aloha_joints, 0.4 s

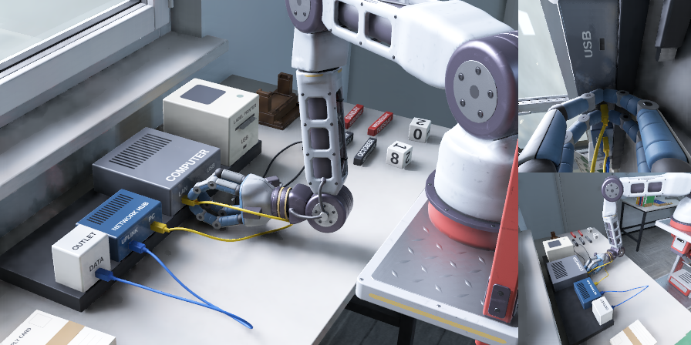R joints 32 88 107 135 94 -9, 761 -139 791, 97 22 -11, -11 0 -99, 0, tips 18 -6 142, 18 4 141, -18 11 144, -18 -11 144. Torso joints 537. Base. Camera 11 1011 1661, 41 -76 -51, -87 -49 2
[0.556, 1.534, 1.862, 2.363, 1.641, -0.157, 0.00, 0.018, -0.006, 0.142, 0.018, 0.004, 0.141, -0.018, 0.011, 0.144, -0.018, -0.011, 0.144, 0.537, 0.000, 0.000, 0.000]

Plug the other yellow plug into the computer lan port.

[0.557, 1.532, 1.864, 2.362, 1.641, -0.156, 0.15, 0.018, -0.018, 0.147, 0.018, 0.017, 0.146, -0.018, 0.020, 0.147, -0.018, -0.018, 0.146, 0.537, 0.000, 0.000, 0.000]
